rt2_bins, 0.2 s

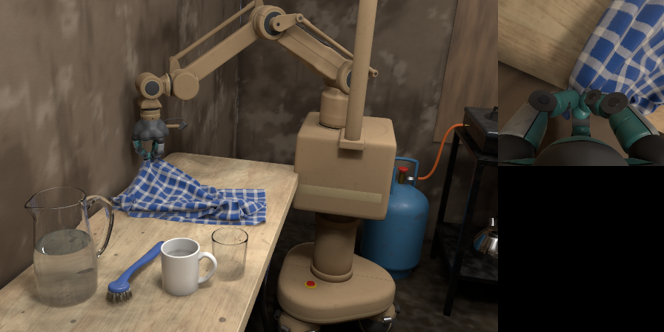R 580 434 100, 0 0 -100, 0 100 0, 0, tips 0 -13 115, 7 4 112, -9 5 113. Camera -14 1713 592, 20 -91 -35, -97 -23 4

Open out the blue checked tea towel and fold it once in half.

0 127 128 130 128 128 128 255 128 126 129 129 129 130 126 129 131
